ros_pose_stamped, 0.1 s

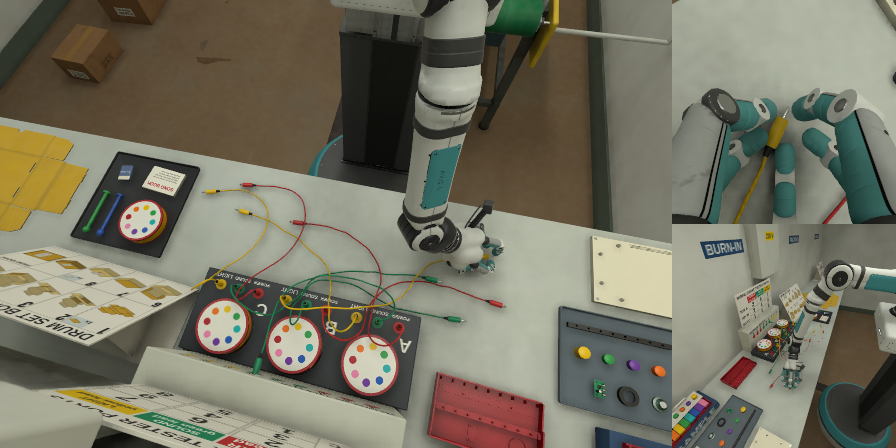R 491 347 24, -18 68 -71, 98 3 -21, 30, tips 0 -23 147, 23 -7 147, 14 20 147, -12 18 146, -20 -8 146. Base. Camera 808 116 819, -37 -15 -92, -24 97 -6
pose: {position: {x: 0.4909, y: 0.3468, z: 0.0242}, orientation: {x: -0.671, y: -0.637, z: -0.183, w: 0.333}}
gripper: {position: 0.0299}
thumb: {thumb_x: 0.0000, thumb_y: -0.0230, thumb_z: 0.1468}
index: {index_x: 0.0229, index_y: -0.0074, index_z: 0.1467}
middle: {middle_x: 0.0141, middle_y: 0.0195, middle_z: 0.1467}
ring: {ring_x: -0.0119, ring_y: 0.0182, ring_z: 0.1457}
little: {little_x: -0.0202, little_y: -0.0079, little_z: 0.1458}
base: {forward: 0.0000, left: 0.0000, turn_left: 0.000}

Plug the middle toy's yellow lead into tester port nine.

pose: {position: {x: 0.4897, y: 0.3465, z: 0.0191}, orientation: {x: -0.671, y: -0.637, z: -0.182, w: 0.333}}
gripper: {position: 0.0226}
thumb: {thumb_x: 0.0000, thumb_y: -0.0181, thumb_z: 0.1468}
index: {index_x: 0.0185, index_y: -0.0059, index_z: 0.1465}
middle: {middle_x: 0.0110, middle_y: 0.0149, middle_z: 0.1467}
ring: {ring_x: -0.0109, ring_y: 0.0153, ring_z: 0.1466}
little: {little_x: -0.0177, little_y: -0.0059, little_z: 0.1467}
